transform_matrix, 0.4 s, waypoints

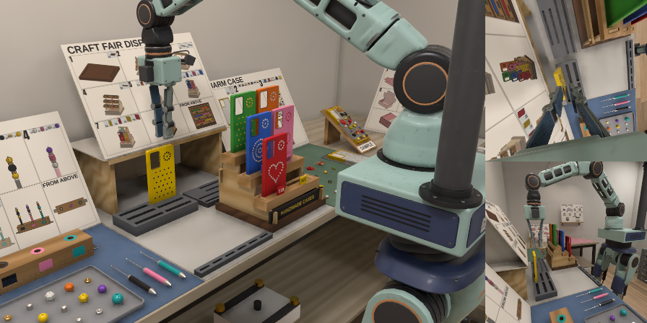R 645 101 221, -1 -1 -100, -100 0 1, 18. Base. Camera -320 854 575, 64 -69 -34, -73 -68 0
matrix: 0.002 -1.000 -0.012 0.645 -1.000 -0.001 -0.007 0.101 0.007 0.012 -1.000 0.221; gripper: 0.018
base: 0.000 0.000 0.000

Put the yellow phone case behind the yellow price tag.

matrix: 0.002 -1.000 0.000 0.662 -1.000 -0.002 -0.004 0.104 0.004 0.000 -1.000 0.202
